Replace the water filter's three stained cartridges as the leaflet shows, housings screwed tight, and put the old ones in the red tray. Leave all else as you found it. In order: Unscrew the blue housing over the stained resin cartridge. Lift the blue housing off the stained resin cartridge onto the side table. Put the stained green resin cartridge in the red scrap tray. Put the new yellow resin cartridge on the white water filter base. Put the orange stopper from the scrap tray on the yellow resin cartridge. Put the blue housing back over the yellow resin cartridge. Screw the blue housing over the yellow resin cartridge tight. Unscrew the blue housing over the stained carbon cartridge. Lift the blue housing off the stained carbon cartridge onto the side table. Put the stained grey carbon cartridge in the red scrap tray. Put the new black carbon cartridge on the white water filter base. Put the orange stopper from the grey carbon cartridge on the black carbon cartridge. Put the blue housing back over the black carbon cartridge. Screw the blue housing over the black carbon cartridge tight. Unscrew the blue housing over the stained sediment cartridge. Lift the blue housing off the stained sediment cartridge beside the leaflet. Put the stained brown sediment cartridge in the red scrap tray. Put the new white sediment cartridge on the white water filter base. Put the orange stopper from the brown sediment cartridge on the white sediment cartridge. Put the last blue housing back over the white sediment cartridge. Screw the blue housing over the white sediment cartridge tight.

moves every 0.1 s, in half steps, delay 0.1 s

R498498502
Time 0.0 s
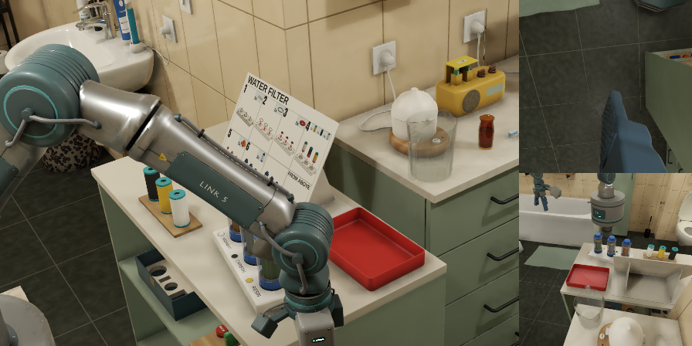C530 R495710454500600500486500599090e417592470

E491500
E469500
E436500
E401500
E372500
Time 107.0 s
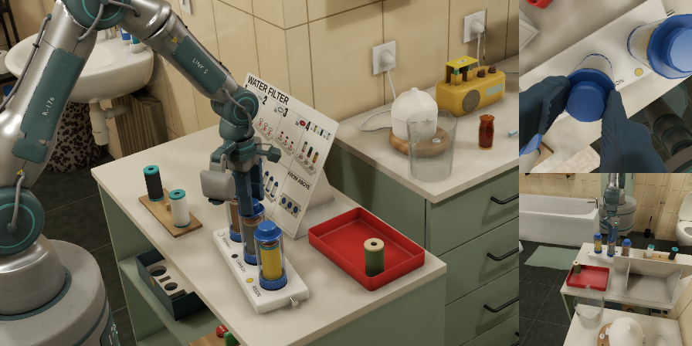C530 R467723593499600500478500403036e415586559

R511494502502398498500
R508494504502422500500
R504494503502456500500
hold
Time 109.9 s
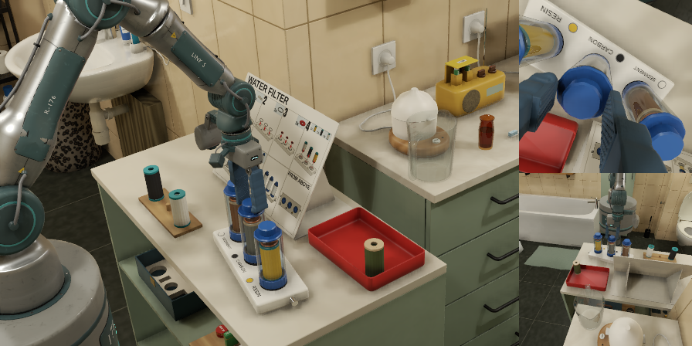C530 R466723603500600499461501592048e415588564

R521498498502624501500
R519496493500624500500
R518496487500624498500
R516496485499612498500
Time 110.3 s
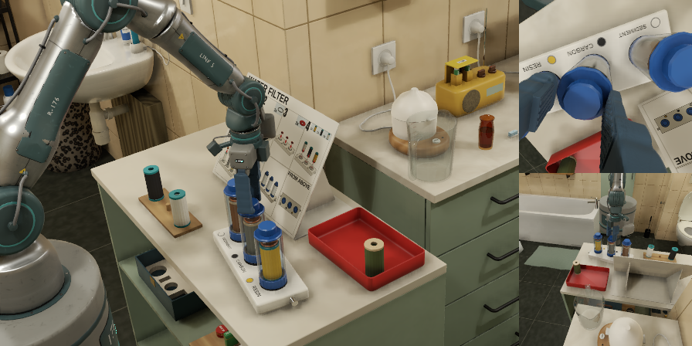C530 R471723603499600500546501589048e417590564

R508498483502592499500
R501498487500560500460
R498498493500528500460
R498498499498506499460
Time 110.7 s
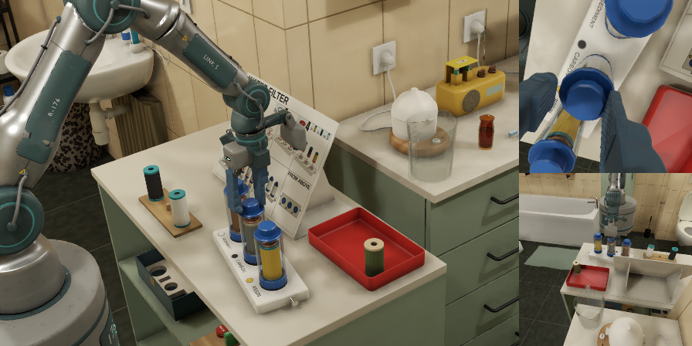C530 R472723600499600500587501549048e418590563

R498498499501500498460
R499498497501498498490
R499498497501500498490
R497498501500480500490
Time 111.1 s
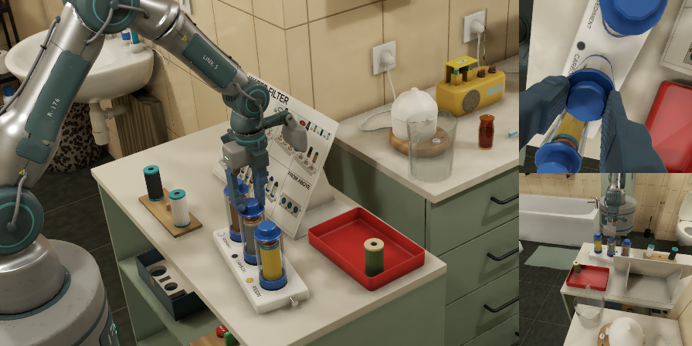C530 R472723600500600500587500548037e418590563

R493498505500444500500
R488498509500410500500
R483498509500388500500
R481498506500378500500
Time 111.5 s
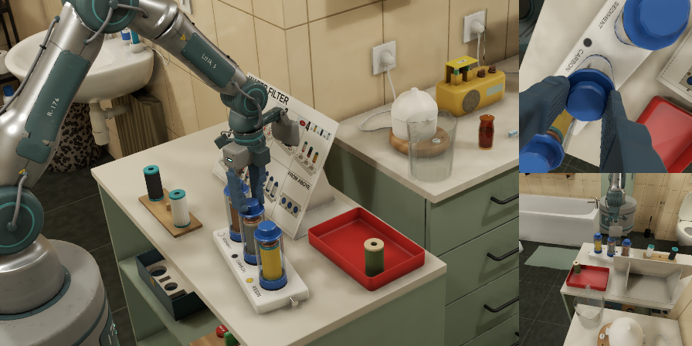C530 R471723602500600500558500581037e416589564

R480498502500376500500
R480498498501376502500
R482498495500376502500
R483498489500376502500
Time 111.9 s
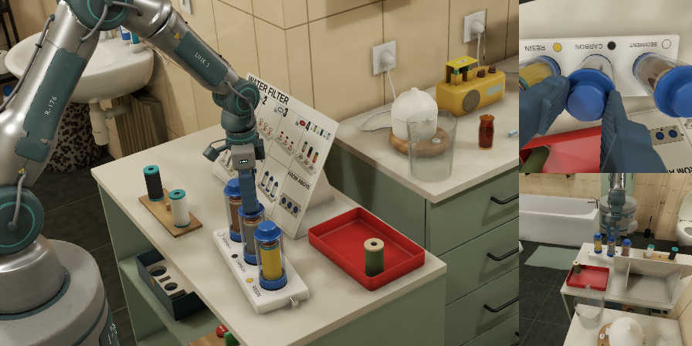C530 R467723602500600500475500597037e414588563

R486498486500374500500
R489498483500374500500
R493498481500376500500
R498498480498376501500
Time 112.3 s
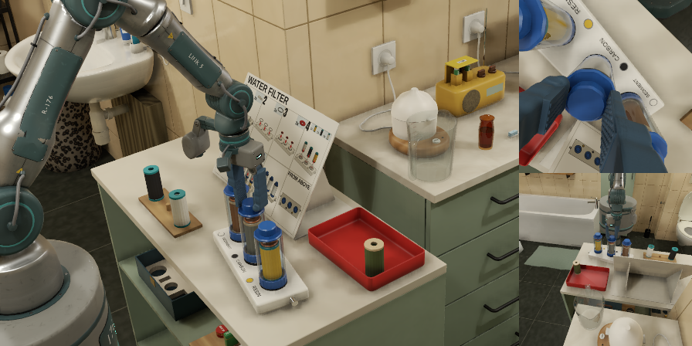C530 R464722599500600500409500541037e413586562

R500498481498376501500
R504498481498374500500
R508496483500374500500
R512496485498376499500
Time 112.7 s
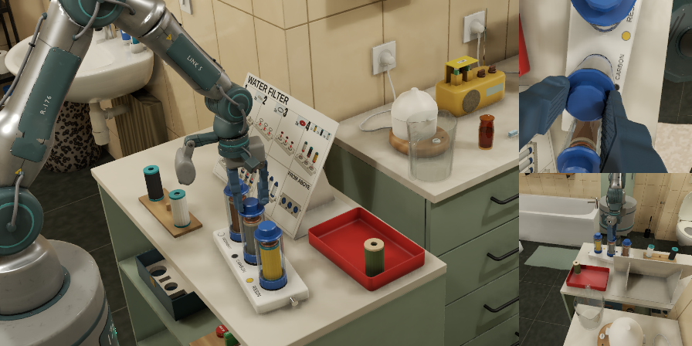C530 R464722595500600501410500456037e413586560

R515496488498376499500
R516494493499376499500
R517494497499376498500
R515494501501386497500
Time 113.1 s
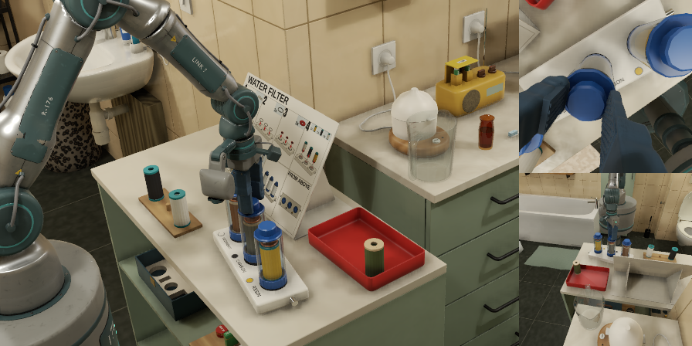C530 R467722593499600500477500403037e415586559

R512494502502408498500
R508494503500440498500
R503494503500472498500
R499494502
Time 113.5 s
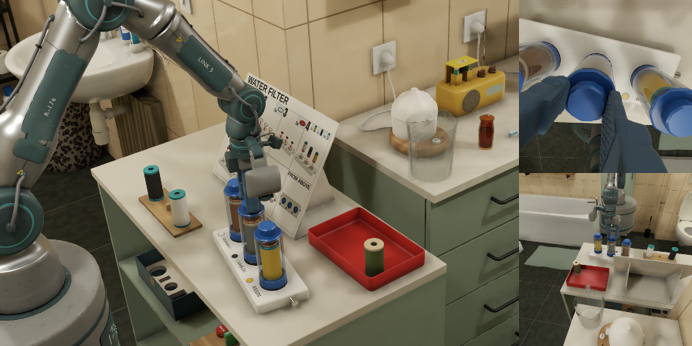C530 R470722593499600500533500406037e416587559

hold
hold
R497494501501500498514
R497494501501500498511
hold
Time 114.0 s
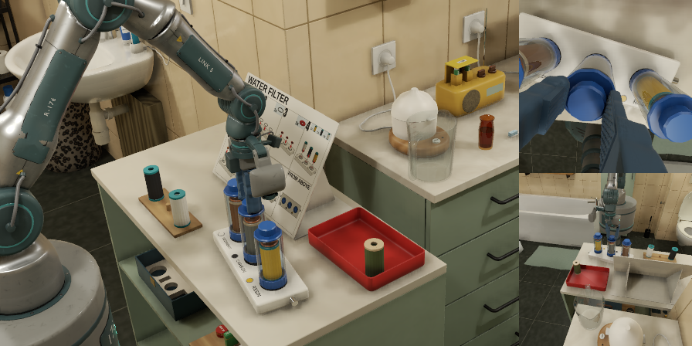C530 R470722593500600500535500406039e416587559

hold
R494496500502522501500
R489496496502556501500
R480496496500590500500
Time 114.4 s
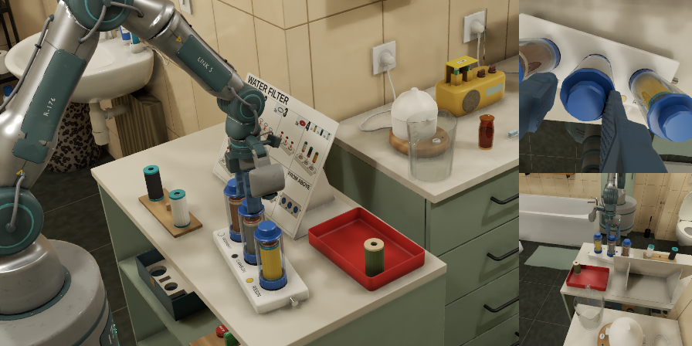C530 R470722593500600500526500403048e416587559

R476496497500612500500
R476498504500624500500
R477498508500626500500
R481498513500626500500
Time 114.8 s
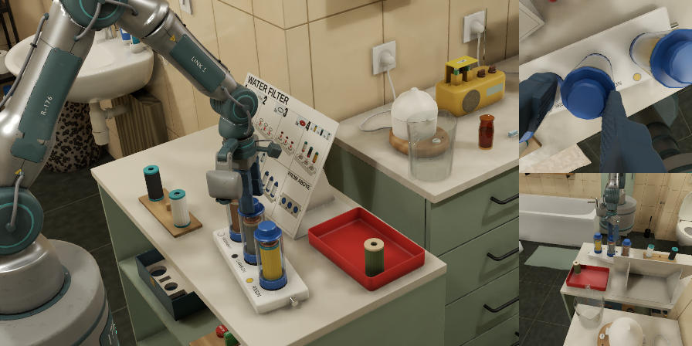C530 R465722594500600500450500414048e413585559

R486500515500624500500
R490500518500624500500
R492500519502624501500
R499498518502626501500
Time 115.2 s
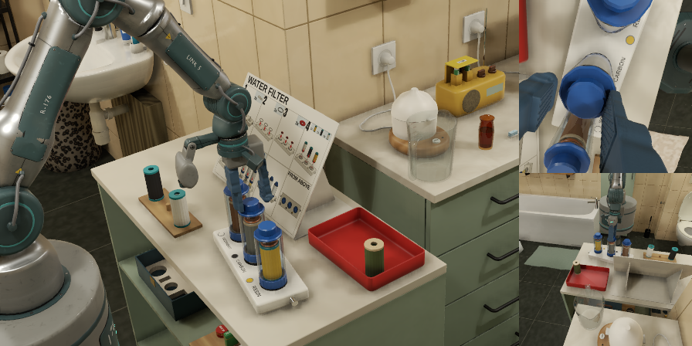C530 R463722597500600499401500484048e412586561

R503498518502624500500
R509498517500624500500
R512498514500624500500
R515498511500626500500
